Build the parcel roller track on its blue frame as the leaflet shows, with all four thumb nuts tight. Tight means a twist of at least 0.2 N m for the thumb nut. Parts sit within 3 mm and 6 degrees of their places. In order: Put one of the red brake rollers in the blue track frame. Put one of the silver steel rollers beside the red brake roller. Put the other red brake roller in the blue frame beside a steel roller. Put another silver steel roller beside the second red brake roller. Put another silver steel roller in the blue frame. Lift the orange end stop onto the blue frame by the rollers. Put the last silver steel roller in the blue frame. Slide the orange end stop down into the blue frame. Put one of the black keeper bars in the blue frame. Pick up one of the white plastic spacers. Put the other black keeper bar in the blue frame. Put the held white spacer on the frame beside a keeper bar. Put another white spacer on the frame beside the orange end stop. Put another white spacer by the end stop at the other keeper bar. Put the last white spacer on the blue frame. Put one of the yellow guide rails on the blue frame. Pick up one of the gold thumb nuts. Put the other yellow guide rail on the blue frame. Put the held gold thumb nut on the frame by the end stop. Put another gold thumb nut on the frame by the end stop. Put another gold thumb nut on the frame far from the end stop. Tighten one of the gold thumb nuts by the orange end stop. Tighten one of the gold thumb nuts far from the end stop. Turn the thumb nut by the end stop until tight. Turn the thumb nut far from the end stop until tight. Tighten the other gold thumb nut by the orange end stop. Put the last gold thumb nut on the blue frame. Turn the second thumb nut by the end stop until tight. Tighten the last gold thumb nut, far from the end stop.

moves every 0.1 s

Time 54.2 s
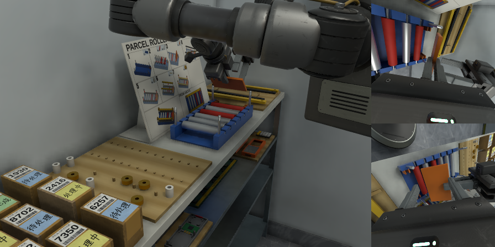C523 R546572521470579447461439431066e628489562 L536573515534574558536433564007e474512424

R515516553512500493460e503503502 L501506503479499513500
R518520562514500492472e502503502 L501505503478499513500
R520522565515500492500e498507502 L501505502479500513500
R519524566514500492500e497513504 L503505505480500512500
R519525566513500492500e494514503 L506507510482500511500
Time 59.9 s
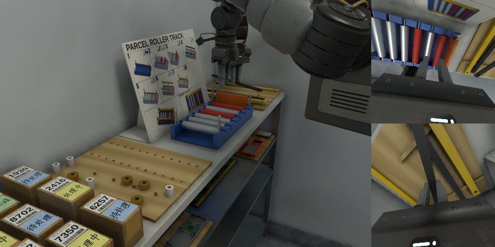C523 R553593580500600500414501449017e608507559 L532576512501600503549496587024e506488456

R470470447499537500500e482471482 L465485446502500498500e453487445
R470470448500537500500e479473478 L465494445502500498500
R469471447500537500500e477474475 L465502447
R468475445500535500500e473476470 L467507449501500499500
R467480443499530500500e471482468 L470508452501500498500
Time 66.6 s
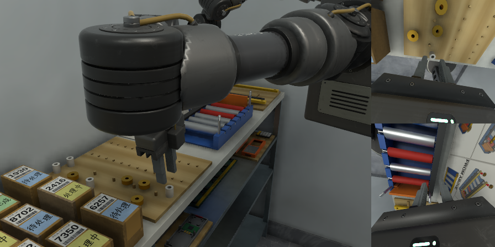C523 R518583521500600500401500512030e578494525 L490594396507599512549486586030e487522328

hold
hold
hold
hold
hold
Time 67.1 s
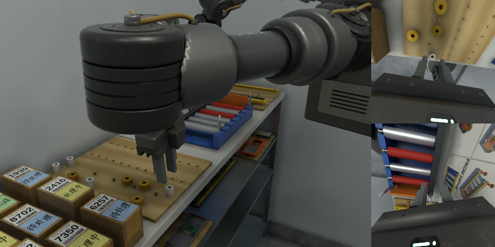C523 R518583521500600500401500512030e578494526 L490594396507599512549486586030e487522328

R504496508500496500500 L502509499
R509492517500491500500 L502518498
R515489529500484500500 L503524499
R521490539500477500500 L502521501500500501500
R526495549500472500500 L502514502
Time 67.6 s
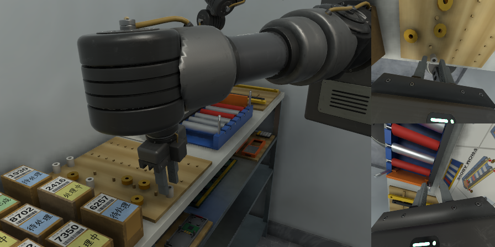C523 R523580531500600500400500493030e584490531 L491602396507599512549486586030e487523329

R529501553500470500500 L501507501500500501478
R530508554500469500500e524505530
R529513553500468500500e524515532
R528521553500468500500e522525533
R527527552500469500500e520529530 L500499501
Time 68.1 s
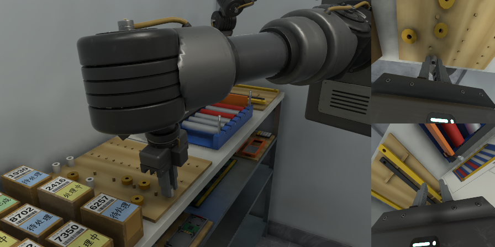C523 R537584556500600500417500444030e596493545 L491604396507599512549486586016e486523329

R526526547500471500500e517528525 L500492503
R525523541501473500500e517524521 L501484507
R519515531501479500500e513516514 L501480526
R513509521501486500500e509511509 L501479546
R506504511500493500500 L501478564499500500500
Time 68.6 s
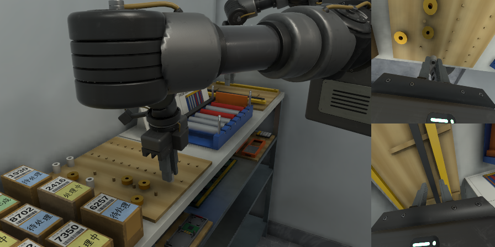C523 R547593574500600500444500417030e603503554 L492597405506599512549486586016e480517339

L503477571e469459581
L511477570499500500500
L520476565
L530476558
R500500500 L537475553e503467570
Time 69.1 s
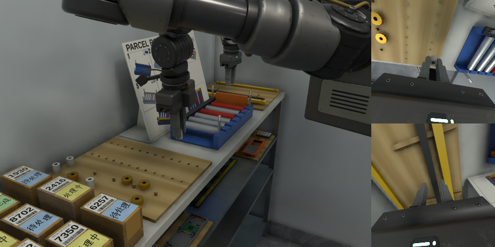C523 R548594575500600500446500416030e603503555 L498586437506599510549488587016e470500377

L544475547500500500500
L549474542
L553475535499500500500
L553476529
L543482519
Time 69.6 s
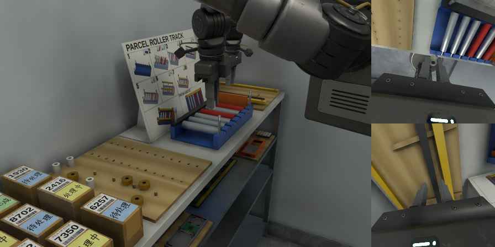C523 R548594575500600500446500416030e603503555 L522574457505599509549490587016e477484409

L529489511
L515495505
hold
L500500500500500500500
hold
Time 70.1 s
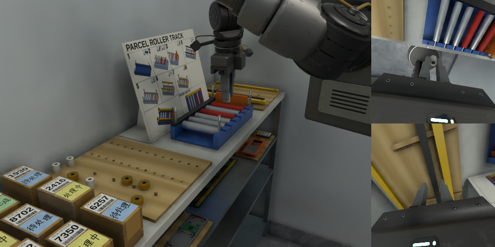C523 R547594575500600500446500416030e603503555 L529571460506599509549489587016e481480416

hold
R501509500
R500519500
R500527500 L500500500
R499526501
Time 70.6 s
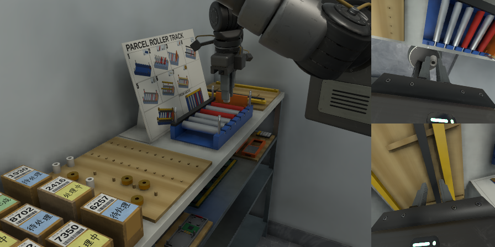C523 R548600575500600500446500416030e602507555 L529571460505599509549490587016e481480417

R500518500
R500508500500500501479
R500502499
hold
R500500500
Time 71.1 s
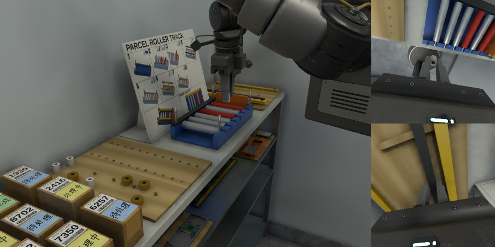C523 R548605575500600500446500416017e602511556 L529571460505599509549490587016e481480417

R500499500
R500491500
R500482498501503500500
R499470493500512500500
R498462486500522500500
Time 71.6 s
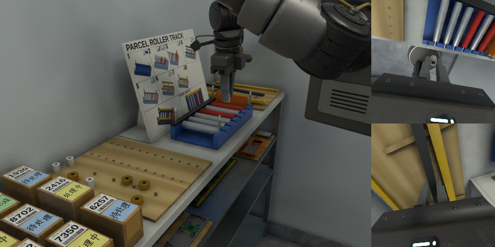C523 R547597574499600500438500421017e603507556 L529571460505599509549490587016e481480417

R498456474500529500500
R499458463500532499500e507471496
R498467453499533499500e503472493
R496477446499532499500e497475489
R494487439499533499500e492484488 Le502496499
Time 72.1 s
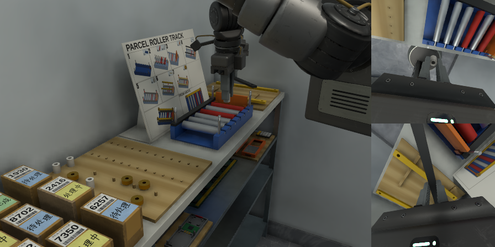C523 R546581554500600501407500464017e606494554 L529571460505599509549490587016e481480417

R493491435500534500500e487485485
R494495434499533500500e485490485
R495497433499531500500e482490482
R497499434499530500500e480492480
R498500434499532500500e478496479
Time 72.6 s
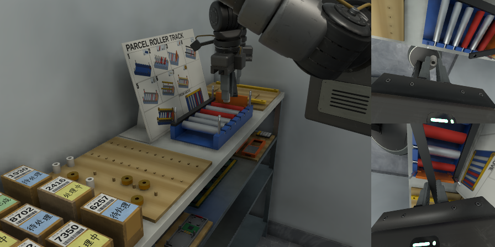C523 R544579522500600501401499517017e598489545 L529571460505599509549490587016e482479416

R499500436499532499500
R498499436499530499500e474499474
R496498439500520500500e474492468
R495499444e476492467
R496503459e481499476
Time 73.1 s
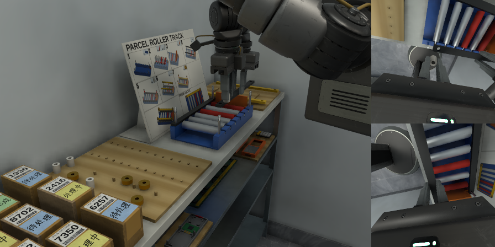C523 R542579493500600501413500549017e586487532 L529571460505599509549490587016e482479417

R498507475e488505487
R499506490499500500500e494505495
hold
R500500500
R501500500
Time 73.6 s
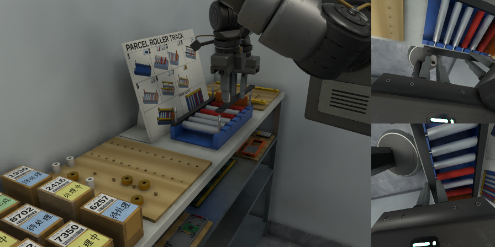C523 R542581489500600500413500549017e583488528 L529571460505599509549490587016e482479416

hold
R500502500
R499505500
R499507500
R499506500
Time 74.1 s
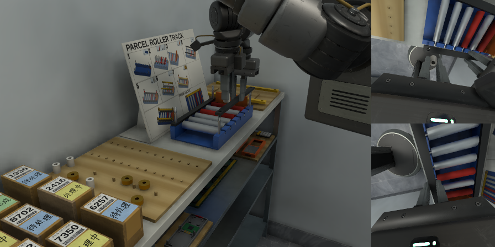C523 R541583489500600500413500549017e582489528 L529571460505599509549490587016e482479416

R499504500
R499504500
R499507500
R499510499
R500510499
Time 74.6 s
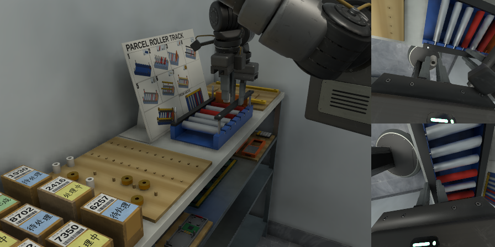C523 R541586489500600500413500549017e581492528 L529571460505599509549490587016e482479416

hold
hold
hold
R499499500
R498499500
R498501499
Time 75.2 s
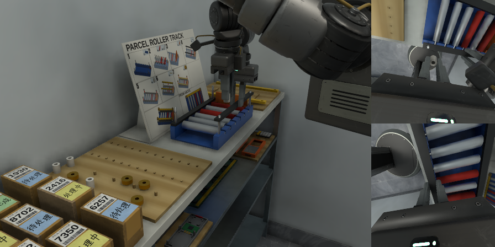C523 R541587488500600500413500549017e581493528 L529571460505599509549490587016e482479416

R499504500
R502505500
R505505501
R504507500
R501510499
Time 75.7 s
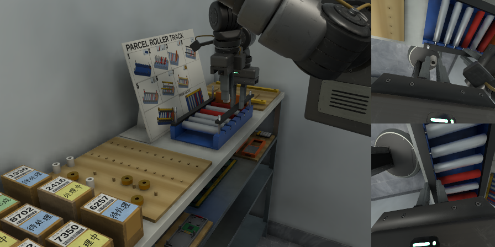C523 R541589489500600500413500549017e581494529 L529571460505599509549490587016e482479416

hold
hold
hold
hold
hold
R501507499 L493501503499497500500
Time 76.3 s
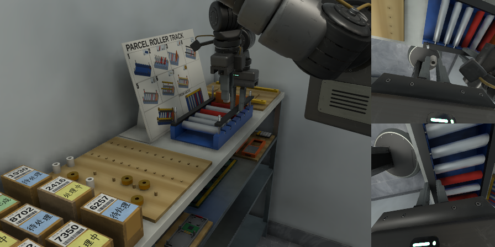C523 R541590488500600500413500549017e580496529 L529571460505599509549490587016e482479416

R501513499 L484503507499495501500
R502517499 L469506514498490501500
R502516499 L456508519497487502500
R502511499 L447510524496485502500
R502506499500500499514 L444510525496485502500e496511504
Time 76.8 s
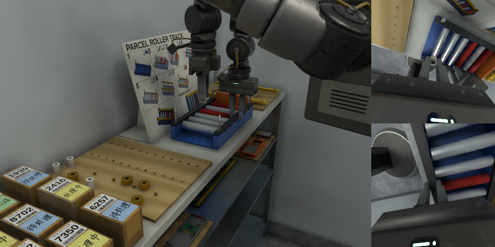C523 R541597488500600500413499549017e578500529 L511575468503600504532495595016e479484415

R502502499500500500511 L447509524496484502500e499509509
L454507522497485502500e502507513
L468509515497489502500
R501498500 L481510509499494502500
R501491501
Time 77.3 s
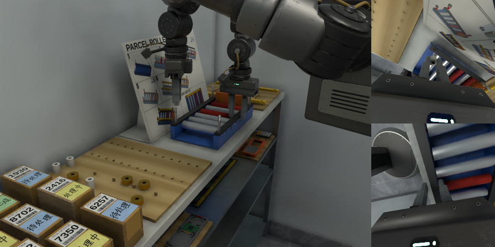C523 R542597488500600500413500549028e578501529 L494579476500600500514500599016e479488420

R501483504500499500504e505485500 L498503501
R501478518500493499500 L500500500500500500500
R503478536500486499500
R506483552499480499500
R509487562499476499500
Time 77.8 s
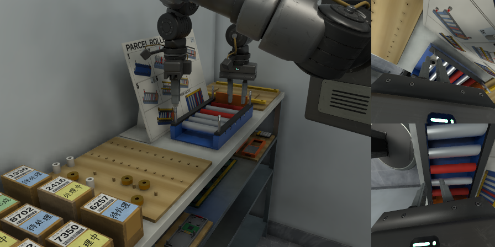C523 R543588503501600500405501531032e586493535 L493580476500600500514500599016e479489420

R510491565499475499500
R509492565500475499500e528487521 L501499500
R508495565501476499500
R507497566501478499500
R508499567500479499500
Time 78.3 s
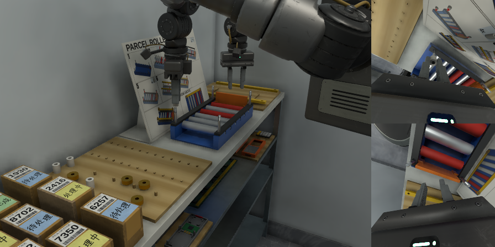C523 R547585535503600500400503492032e599488546 L494579476500600500514500599016e479489420

R510499567500478499500
R512498566501477499500e517504514
R515498564501477499500e517511516
R519501561501479499500e518515518
R523505560501480499500e518515517
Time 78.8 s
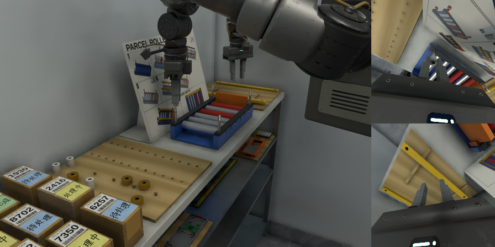C523 R554585566504600501410504457032e608491554 L494579476500600500514500599016e479489420

R526511561501480499500e518518517
R528517559501480499500e516522516
R526520558501478499500e511524513
R524519557502474500500e506525511
R522518555502474500500e503525508
